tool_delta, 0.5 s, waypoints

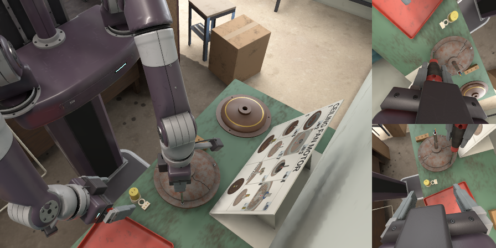R -174 659 274, 39 82 42, 73 0 -68, 94. L -18 661 318, 0 100 0, -9 0 100, 33. Base. Camera 865, 0 80 60, 100 0 0

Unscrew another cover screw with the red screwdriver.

R500500500 L500498503500500467490 B500500500
